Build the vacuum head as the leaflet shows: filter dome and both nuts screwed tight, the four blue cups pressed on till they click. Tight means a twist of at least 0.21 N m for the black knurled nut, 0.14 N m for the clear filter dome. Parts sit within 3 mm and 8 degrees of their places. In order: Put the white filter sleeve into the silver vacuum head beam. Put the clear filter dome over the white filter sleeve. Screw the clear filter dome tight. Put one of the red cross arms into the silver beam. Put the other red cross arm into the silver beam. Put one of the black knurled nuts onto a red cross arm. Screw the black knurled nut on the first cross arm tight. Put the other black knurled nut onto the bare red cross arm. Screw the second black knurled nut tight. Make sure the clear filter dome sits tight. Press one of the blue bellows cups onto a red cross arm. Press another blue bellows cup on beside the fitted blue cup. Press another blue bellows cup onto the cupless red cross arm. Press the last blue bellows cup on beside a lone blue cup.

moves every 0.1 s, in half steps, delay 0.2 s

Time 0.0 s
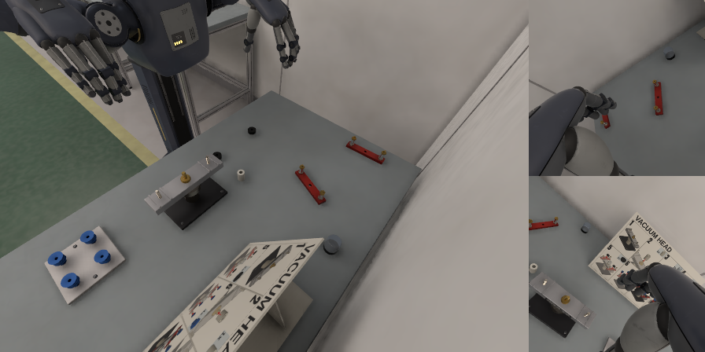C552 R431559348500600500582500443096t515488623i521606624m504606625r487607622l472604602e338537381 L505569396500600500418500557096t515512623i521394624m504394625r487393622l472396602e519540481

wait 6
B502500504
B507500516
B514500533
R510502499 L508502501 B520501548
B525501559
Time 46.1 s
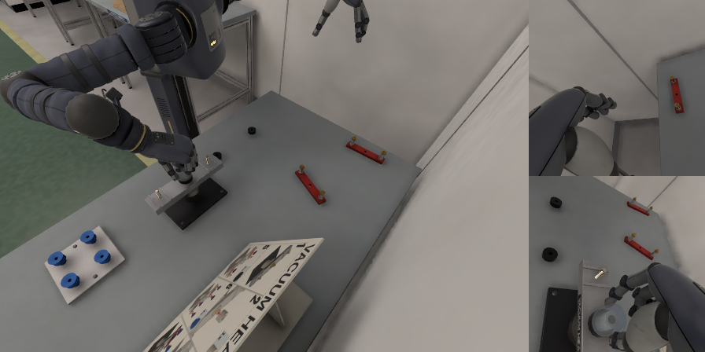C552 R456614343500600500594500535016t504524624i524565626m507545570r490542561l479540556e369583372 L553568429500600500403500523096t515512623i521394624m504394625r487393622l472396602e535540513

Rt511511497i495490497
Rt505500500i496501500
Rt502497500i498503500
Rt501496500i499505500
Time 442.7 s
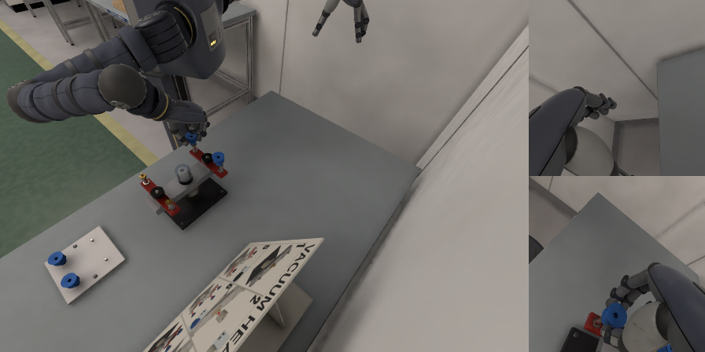C552 R458609366500600500570500571019t516529624i524563625m506562625r489543556l478542551e373587368 L553568429500600500403500523096t515512623i521394624m504394625r487393622l472396602e536540513

R498512500
hold
R498512500
hold
R498514500
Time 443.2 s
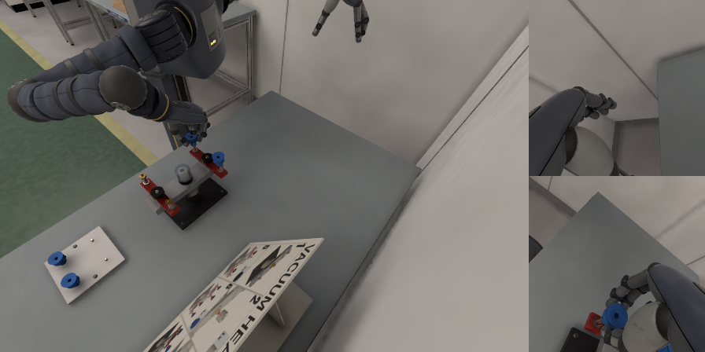C552 R458610366501600500570500571018t515528624i524562625m506561624r489543556l478542551e372587369 L553569429500600500403500523096t515512623i521394624m504394625r487393622l472396602e536540513

L500500498
R498512500
hold
hold
R498514500
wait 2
R498504498
hold
R498504500
R498498500
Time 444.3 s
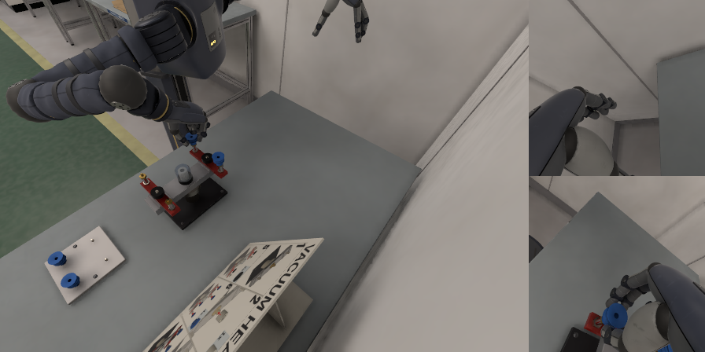C552 R458610366500600500570500571018t516529624i524562625m506561624r489543556l478542551e372586368 L553569429500600500403500523096t515512623i521394624m504394625r487393622l472396602e536540513

R498496500
R500496500t502527490i497486495m500487494
hold
hold
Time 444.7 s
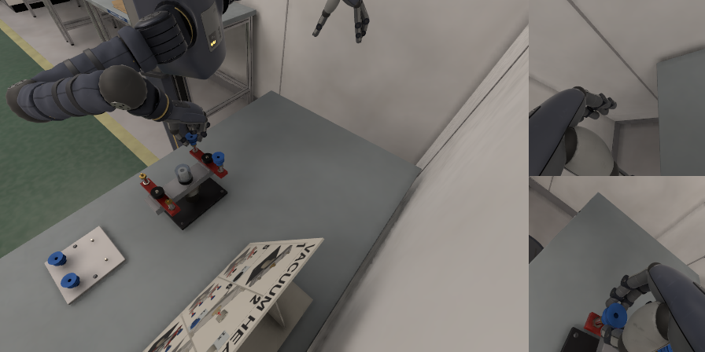C552 R458609366500600500570500571019t515528624i524563625m506562625r489543556l478542551e373586368 L553569429500600500403500523096t515512623i521394624m504394625r487393622l472396602e535540513

hold
hold
hold
R500500500
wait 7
Rt501520494i499490497m499491496
Rt500506499i500497499m500497499
Rt500499500i500501500m500501500
Rt500498500i499503500m501502500
Rt500497500i499503500m500503500
Rt500496500i500504500m500505500
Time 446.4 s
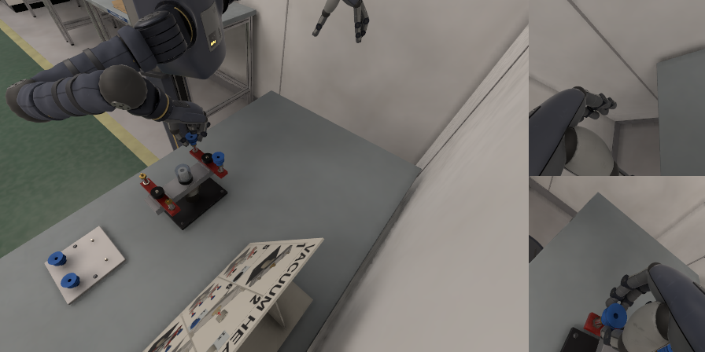C552 R458609366500600500570500571022t515527624i524564625m506563625r489543556l478542551e373586368 L553569429500600500403500523096t515512623i521394624m504394625r487393622l472396602e536540513

Rt500489500i500512500m500515500r500498504l500499501
Rt500491500m500513500r500499504l500498505
Rm500509500r500498507l500498504
Rm500502500l501499506
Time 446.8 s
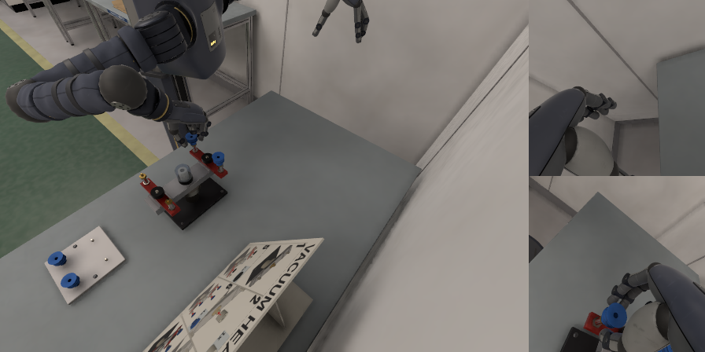C552 R458609366500600500570500571038t515520624i524573625m506573625r490542558l478541551e373586368 L553569429500600500403500523096t515512623i521394624m504394625r487393622l472396602e536540513

Rr500499505
Rr500500502l501500504
Rr500500502
hold
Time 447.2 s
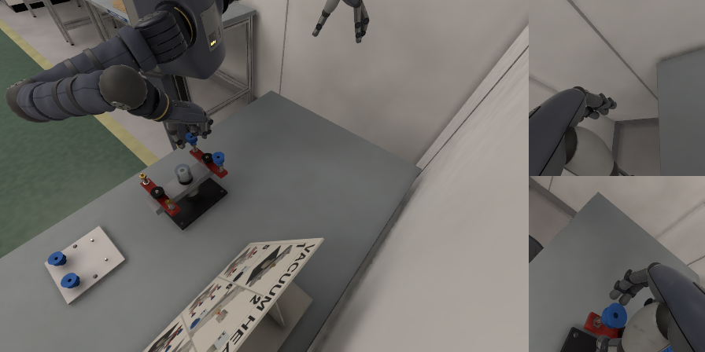C552 R458609366500600500570500571047t515515624i524578625m506578625r490540565l479539558e373586368 L553569429500600500403500523096t515512623i521394624m504394625r487393622l472396602e536540513

hold
R500486502
R500472502
R502462502
R500454500
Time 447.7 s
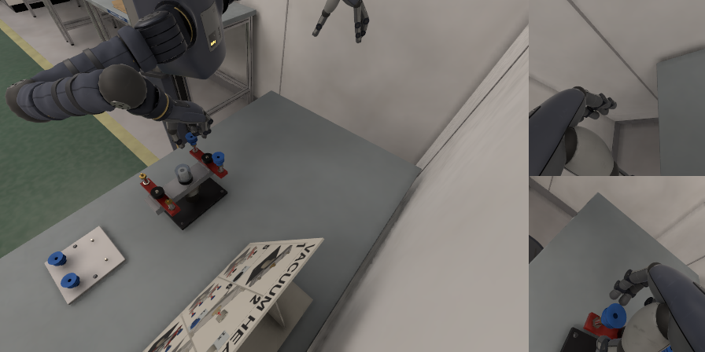C552 R458607366500600500570500571047t515515624i524578625m506578625r490540566l479539559e373585367 L553569429500600500403500523096t515512623i521394624m504394625r487393622l472396602e536540513

R489454489500506500500
R476460476500514500500
R461478461502524500500e480508525
R452496450502530500500e473514536
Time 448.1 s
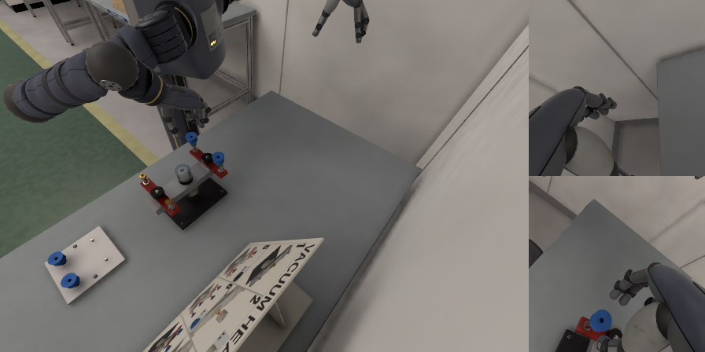C552 R456598364500600500573500569047t515515624i524578625m506578625r490540566l479539559e373584366 L553569429500600500403500523096t515512623i521394624m504394625r487393622l472396602e536540513

R448506448500532500500e471514542
R450506448498532502500e473508538
R452504448500534502500e479504533
R454502448500534502500
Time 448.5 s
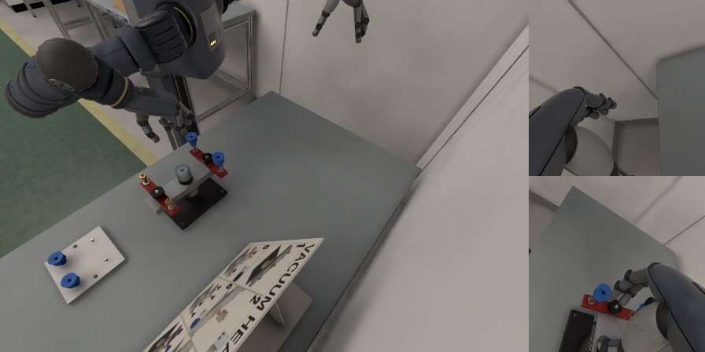C552 R446597354501600500586499551047t515515624i524578625m506578625r490540566l479539559e368587375 L553569429500600500403500523096t515512623i521394624m504394625r487393622l472396602e535540513

R452502446498532500500
R450500444498532500500
R450502442500532500500
R454504440500532502500
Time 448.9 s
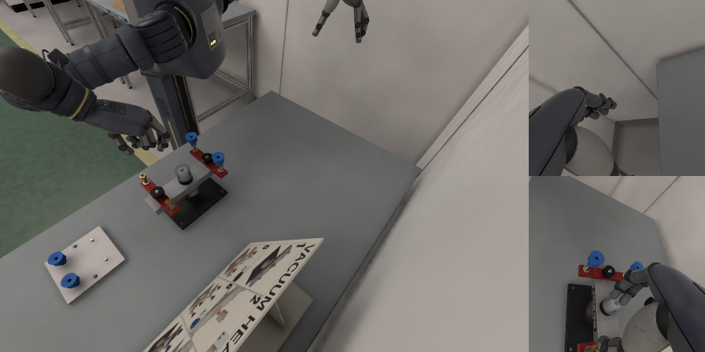C552 R435597342500600500596500528047t515515624i524578625m506578625r490540566l479539559e364587381 L553569429500600500403500523096t515512623i521394624m504394625r487393622l472396602e536540513

R454504442500534502500
R454504446498534500500
R450504450498532500500
R448508452498530500500e498502506
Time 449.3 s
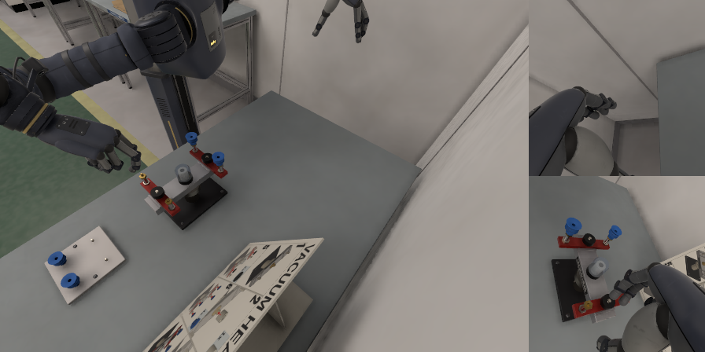C552 R424598329500600501600500502047t515515624i524578625m506578625r490540566l479539559e362585384 L553569429500600500403500523096t515512623i521394624m504394625r487393622l472396602e536540513

R449518454500524500500
R451528454500516502500
R451534456498512502500
R453538458498510500500
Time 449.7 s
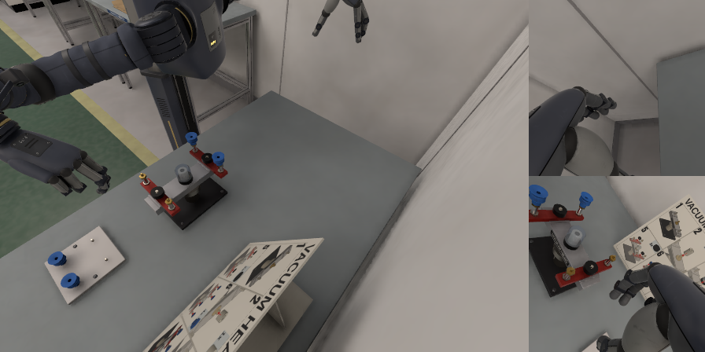C552 R413601318501600501598500482047t515515624i524578625m506578625r490540566l479539559e362586385 L553569429500600500403500523096t515512623i521394624m504394625r487393622l472396602e536540513

R451542458500508500500
R451542456500508502500
R453540456498508502500
R455536456498508500500
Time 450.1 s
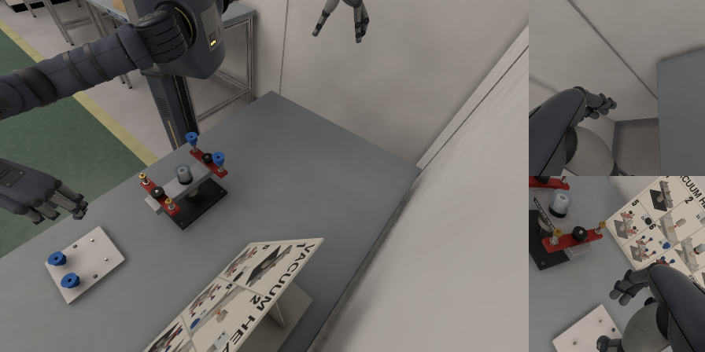C552 R402610309501600501597500475047t515515624i524578625m506578625r490540566l479539559e363588383 L553569429500600500403500523096t515512623i521394624m504394625r487393622l472396602e536540513

R453538458500510500500
R453544460500510502500
R466554471
R481560485498502500500
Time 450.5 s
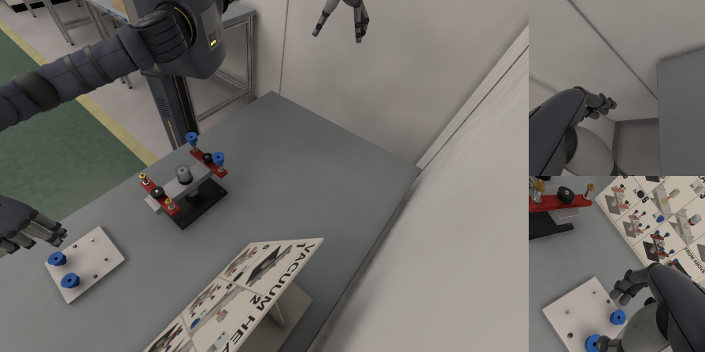C552 R392619299500600501595500468047t515515624i524578625m506578625r490540566l479539559e366589379 L553569429500600500403500523096t515512623i521394624m504394625r487393622l472396602e536540513

R492556493
R498548500
R502536502
R504526502
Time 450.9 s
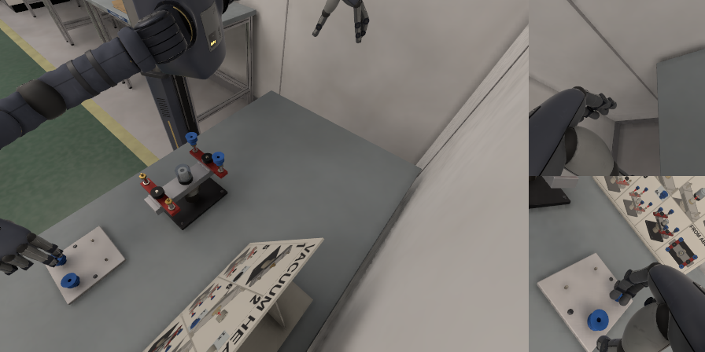C552 R388631296501600500594499467047t515515624i524578625m506578625r490540566l479539559e368594378 L553569429500600500403500523096t515512623i521394624m504394625r487393622l472396602e536540513

R504514500
hold
R500498500
hold
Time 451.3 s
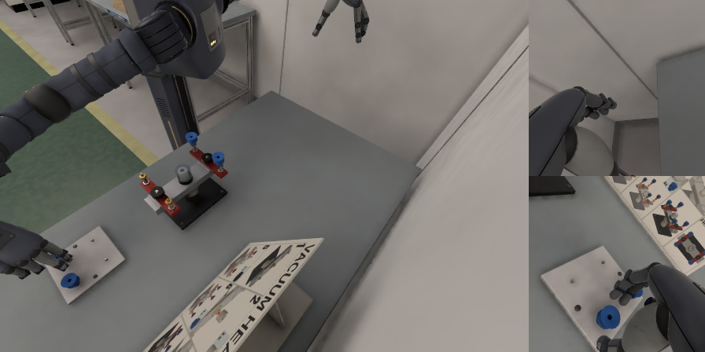C552 R388636296500600500594500467047t515515624i524578625m506578625r490540566l479539559e368595378 L553569429500600500403500523096t515512623i521394624m504394625r487393622l472396602e536540513

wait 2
R500504502
R502506502
R502506502
R502508502
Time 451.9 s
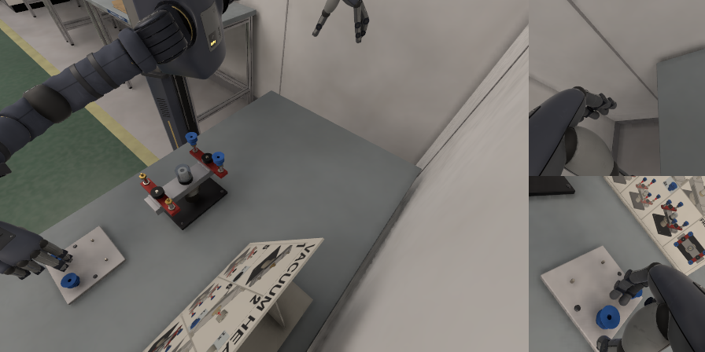C552 R388637296500600500594500467047t515515624i524578625m506578625r490540566l479539559e368596379 L553569429500600500403500523096t515512623i521394624m504394625r487393622l472396602e536540513

R502508500
R500508500
R500506500
R500504500
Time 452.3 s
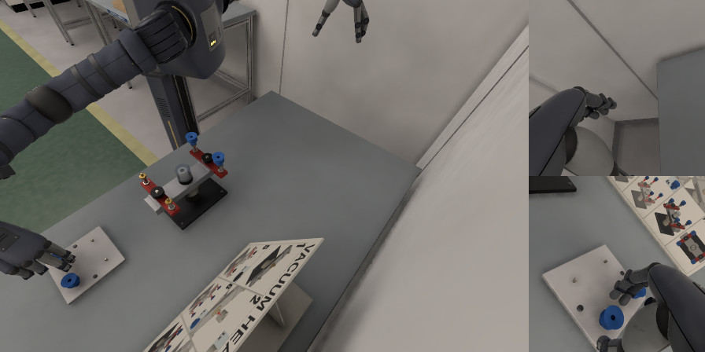C552 R389638296500600500594500467047t515515624i524578625m506578625r490540566l479539559e368597379 L553569429500600500403500523096t515512623i521394624m504394625r487393622l472396602e536540513

R500502500
R500502500
R500502500
hold
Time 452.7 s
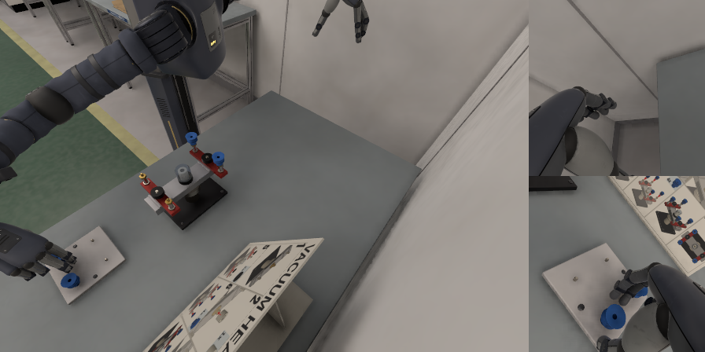C552 R389639296500600500594500467047t515515624i524578625m506578625r490540566l479539559e368597379 L553569429500600500403500523096t515512623i521394624m504394625r487393622l472396602e536540513

hold
Rt500504500i500496500m500496500
Rt500505500i500495500
Rm500496500
Rt500504500i500495500m500496500
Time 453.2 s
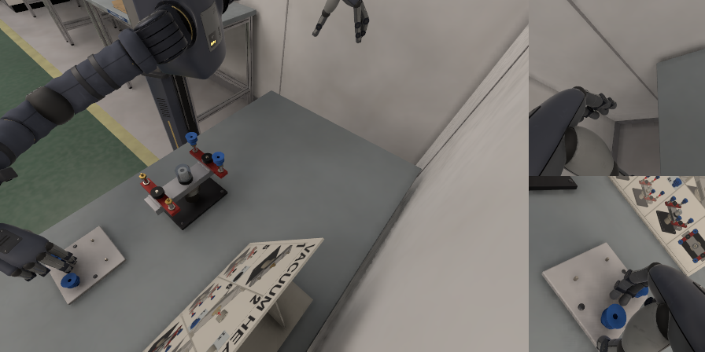C552 R389640296500600500594500467044t515517624i524576625m506576625r490540566l479539559e368597379 L553569429500600500403500523096t515512623i521394624m504394625r487393622l472396602e536540513

Rt500503500i500495500m500496500
Rt500503500i500495500m500496500
Rt500503500i500495500m500496500
Rt499504500i500495500m500496500
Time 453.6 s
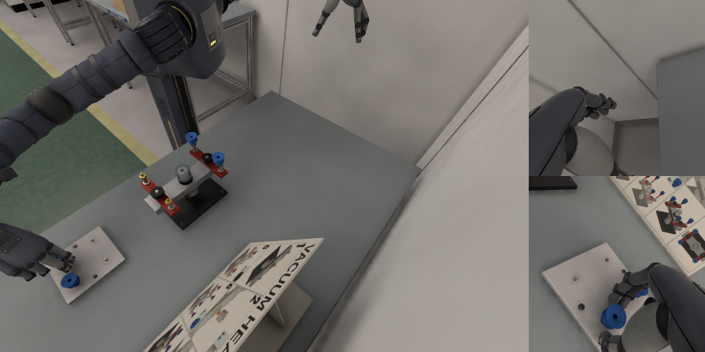C552 R389640296500600500594500467035t515521624i524570625m506571625r490540566l479539559e368597379 L553569429500600500403500523096t515512623i521394624m504394625r487393622l472396602e536540513

Ri500495500m500496500
Rt500504500i500495500m500496500
Rt500504500i500495500m500496500
Rt500499500i500501500m500496500
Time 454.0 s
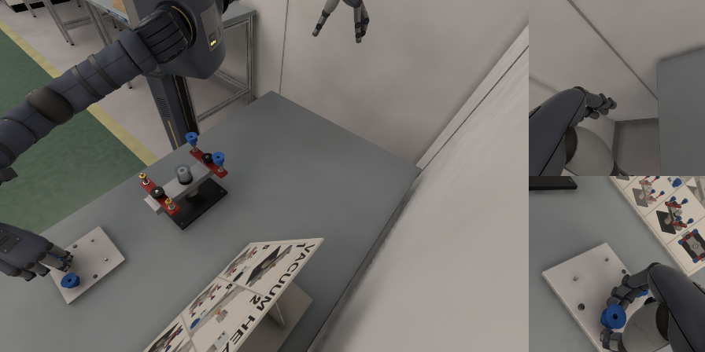C552 R389640296500600500594500467025t515525624i524564625m506566625r490540566l479539559e368597379 L553569429500600500403500523096t515512623i521394624m504394625r487393622l472396602e536540513

Ri500501499m500496500
Rt500502500i499497499m500501500
Rt501511498i499493499m500498499r500500499l500500499
Rt501514497i499492499m500496498r500500497l500500497
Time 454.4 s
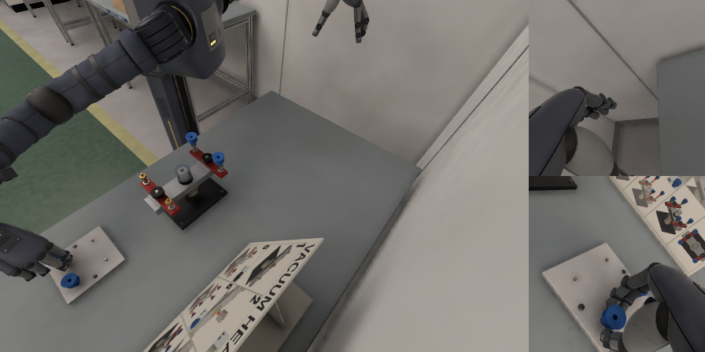C552 R389639296500600500594500467024t515524624i524564625m506562625r490540566l479539559e368597379 L553569429500600500403500523096t515512623i521394624m504394625r487393622l472396602e536540513

Rt501511498m500496499l501500497
Rt502511497i499492497m500496498r500500497
Rt502513497i499491497m500495498r500500497l501501498
Rt502515496i498491497l500500498
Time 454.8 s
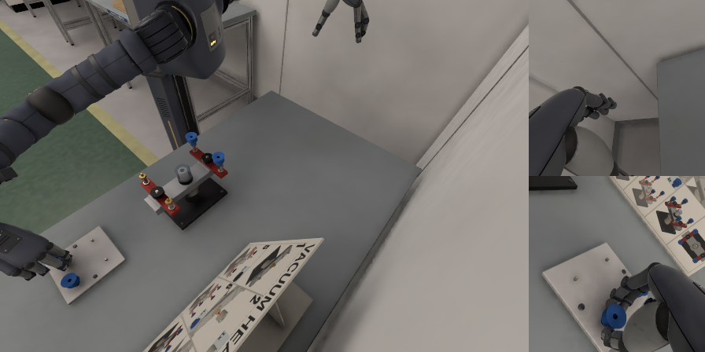C552 R389639296500600500594500467021t514527624i524562626m506563625r490540563l479539557e368597379 L553569429500600500403500523096t515512623i521394624m504394625r487393622l472396602e536540513

Rr500500497l500500498
Rt502516496m499495498r500501497l500500498
Rl500501498
R500498500t502516496i499490497m500494498r500501497l500501498
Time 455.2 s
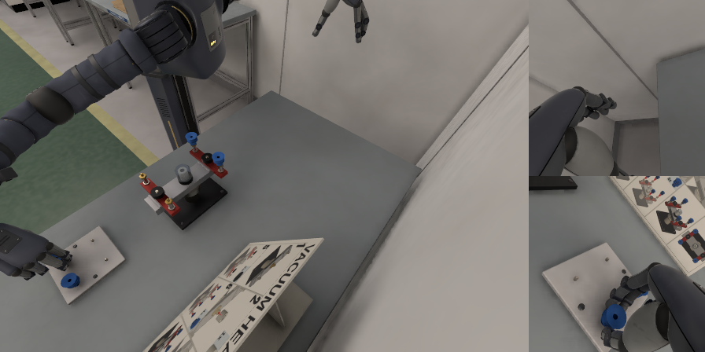C552 R389640296500600500594500467020t514527624i524562626m507562625r490540560l479540554e368597379 L553569429500600500403500523096t515512623i521394624m504394625r487393622l472396602e536540513

R500490500m500494498l500501498
R500478502500498500500t502517496r500501498
R502466502500496500500t502517495l500501499
R502458502500494500500t502518495i497489496r500501499
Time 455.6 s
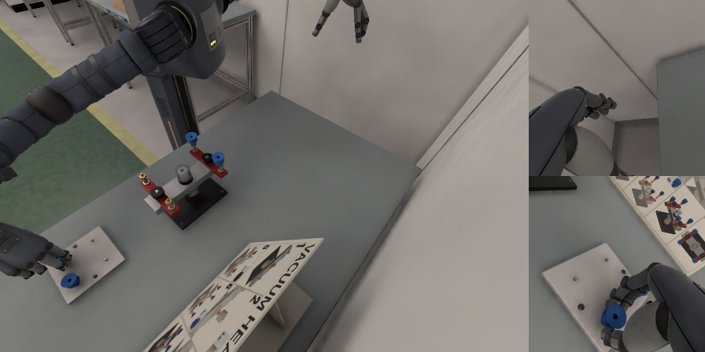C552 R389638296500600500594500467020t515527624i525562626m506562625r490541557l478541552e368596379 L553569429500600500403500523096t515512623i521394624m504394625r487393622l472396602e536540513

R502446502500494500500m500493497r500502499
R502438504500492500500
R506438504500490500500
R513442507502490500500t503519494i498488496
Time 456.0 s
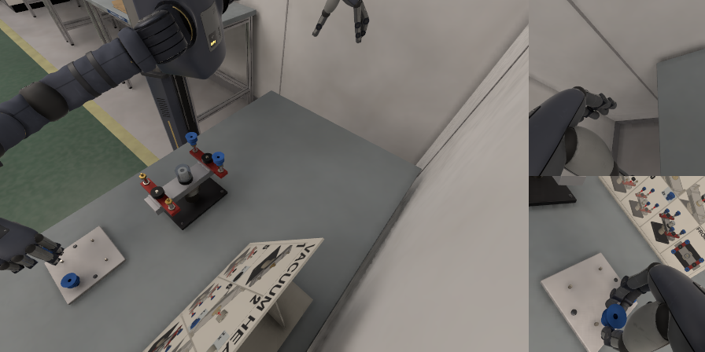C552 R389628297500600500596500471020t514527624i524562625m506562625r490543556l478542551e367591377 L553569429500600500403500523096t515512623i521394624m504394625r487393622l472396602e536540513

R527450512502488500500
R541456517500484500500t503520494
R544456521500484500500
R544456523500484500500
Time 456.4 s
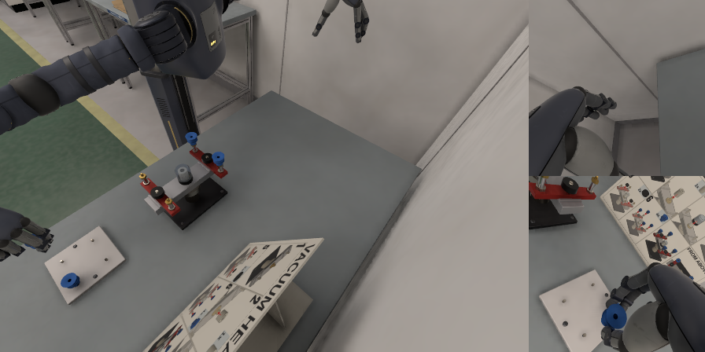C552 R394616299500600500598500480020t515527624i524562625m506562625r490544556l478542551e367586375 L553569429500600500403500523096t515512623i521394624m504394625r487393622l472396602e536540513

R544460525500482500500
R546462526500482500500
R546464524502484500500
R546466522502484500500
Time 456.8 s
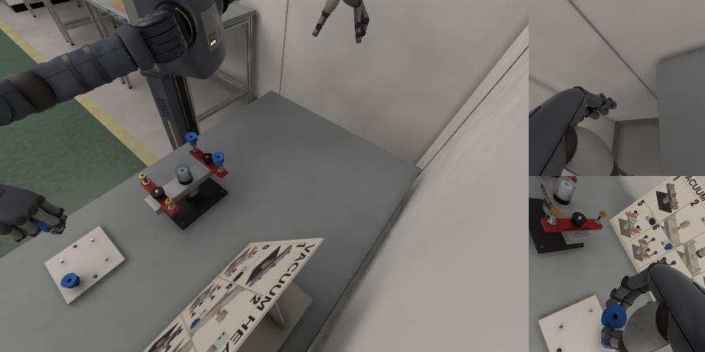C552 R403607304500600499600500493020t515527624i524562625m506562625r490544556l478542551e367584374 L553569429500600500403500523096t515512623i521394624m504394625r487393622l472396602e536540513

R546468522500482498500
R546470522500482498500
R552480522500484500500
R559492519500486500500
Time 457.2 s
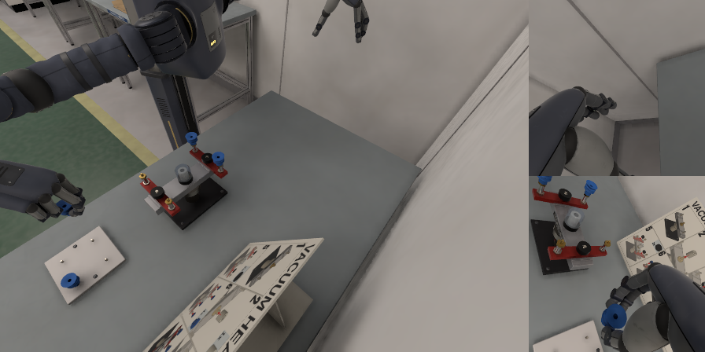C552 R414599309500600500600500506020t515527624i524562625m506562625r490544556l478542551e369582371 L553569429500600500403500523096t515512623i521394624m504394625r487393622l472396602e536540513

R561498517500488500500
R561500517500488500500
R561500515500486498500
R563498515500486498500
